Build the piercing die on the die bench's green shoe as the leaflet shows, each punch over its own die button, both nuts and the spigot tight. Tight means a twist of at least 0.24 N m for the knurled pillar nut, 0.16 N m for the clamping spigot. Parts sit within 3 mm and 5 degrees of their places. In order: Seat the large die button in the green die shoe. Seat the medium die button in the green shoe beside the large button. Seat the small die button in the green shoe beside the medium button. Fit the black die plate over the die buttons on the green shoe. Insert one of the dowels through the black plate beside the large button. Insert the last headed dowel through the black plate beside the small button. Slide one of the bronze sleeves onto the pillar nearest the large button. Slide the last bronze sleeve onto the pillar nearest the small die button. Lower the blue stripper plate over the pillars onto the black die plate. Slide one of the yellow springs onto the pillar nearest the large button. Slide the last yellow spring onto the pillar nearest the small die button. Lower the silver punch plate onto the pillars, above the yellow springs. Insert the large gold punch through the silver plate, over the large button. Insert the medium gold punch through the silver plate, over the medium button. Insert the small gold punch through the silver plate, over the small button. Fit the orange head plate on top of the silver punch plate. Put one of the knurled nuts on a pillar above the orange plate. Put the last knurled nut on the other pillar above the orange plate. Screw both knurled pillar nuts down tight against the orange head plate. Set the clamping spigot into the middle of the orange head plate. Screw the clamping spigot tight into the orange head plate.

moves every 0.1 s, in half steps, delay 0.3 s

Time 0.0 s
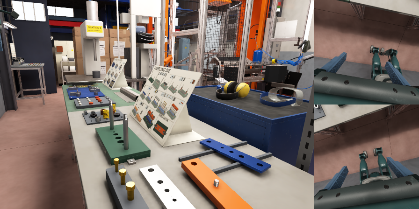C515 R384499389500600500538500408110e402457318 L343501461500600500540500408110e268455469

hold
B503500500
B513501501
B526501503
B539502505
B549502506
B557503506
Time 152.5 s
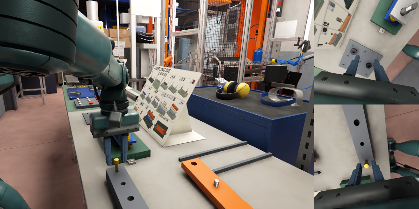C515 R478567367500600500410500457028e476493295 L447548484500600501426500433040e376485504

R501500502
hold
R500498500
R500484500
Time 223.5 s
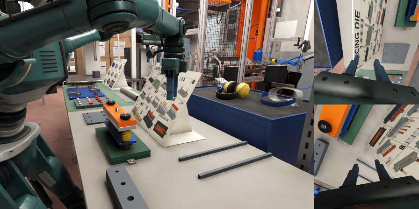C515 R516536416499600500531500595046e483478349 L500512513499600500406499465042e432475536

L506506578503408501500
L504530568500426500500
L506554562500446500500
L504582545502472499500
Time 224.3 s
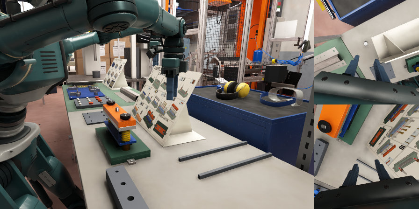C515 R516536416499600500531500595046e483478349 L501523543499600500482500402042e428479539

L499616498e503544508
L500624500501500502500e507548503
L500606500e509536499
L500582500
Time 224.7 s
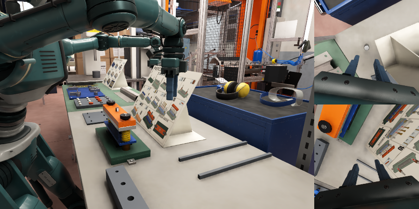C515 R516536415499600500531500595046e483478349 L501547544499600500482500402042e427487542

L500552500
L500526500
hold
hold
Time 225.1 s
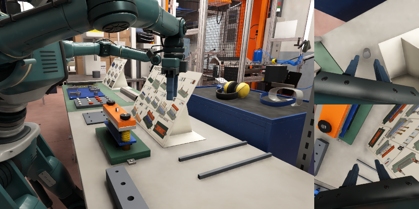C515 R516536416499600500531500595046e483478349 L501567544499600501482501402042e428495542

hold
L500508500
L500520500
L500532500
L502538499
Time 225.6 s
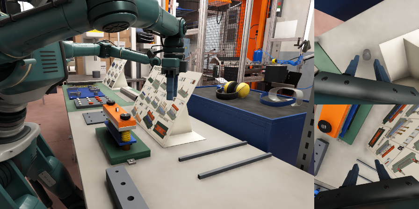C515 R516536416499600500531500595046e483478349 L501569544499600501481501402042e429497542

L502534499
L500526500
L500512500
hold
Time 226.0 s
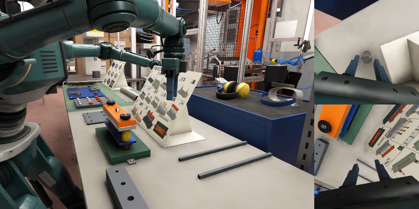C515 R516536416499600500531500595046e483478349 L501575544499600501481501402042e430499542

hold
L498500501500500500472
hold
hold
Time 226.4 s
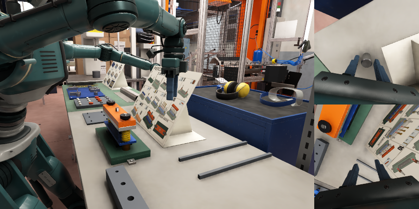C515 R516536416499600500531500595046e483478349 L501578544499600501481501402042e430501541

hold
L500498500
L500484500
L500464500
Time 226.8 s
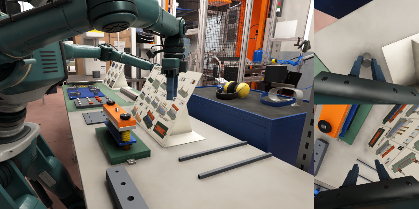C515 R516536416499600500531500595046e483478349 L501578544499600501481501402027e430501542

L502430499
L502404499e489458505
L502388499e488452503
L500386500e488454500
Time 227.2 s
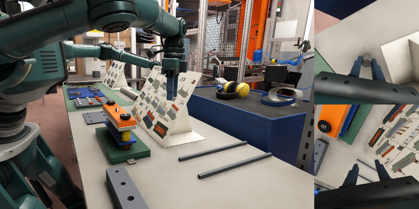C515 R516536416499600500531500595046e483478349 L501574544499600501481501402027e429500542

L500386500500500500500e492458498
L500386500e499458494
L500386500e501456490
L500386500
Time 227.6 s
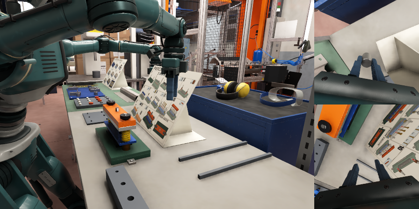C515 R516536416499600500531500595046e483478349 L501551544499600501482501402027e427491543

L502386499
L500386500
L500386500
L499390498500498500500
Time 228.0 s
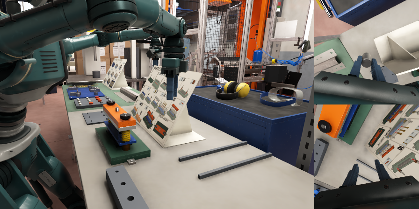C515 R516536416499600500531500595046e483478349 L501527544499600500482500402027e427482541

L496408486500488500500e510454470
L492434468500476500500
L484474440502468499500
L476506416500466500500
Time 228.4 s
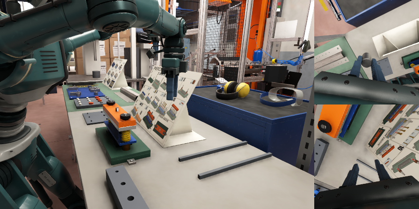C515 R516536416499600500531500595046e483478349 L501504544499600500483500401027e431473536

L472526402498466501500
L471530396498466501500
L470532394498466501500e488498507
L470532394498464501500e496494500
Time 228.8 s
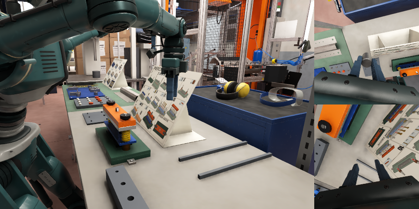C515 R516536416499600500531500595046e483478349 L498500530500600501506501400027e428469535

L470532394498464501500e504496495
L471534393498466501500e510494489
L470534391498466501500
L470532391500464500500
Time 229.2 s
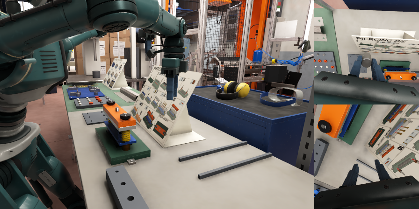C515 R516536416499600500531500595046e483478349 L492506508500600501531501405027e426469537

L469532392499464498500
L469534392497466499500
L471532396498466501500e534480460
L471532396498466501500e538476451
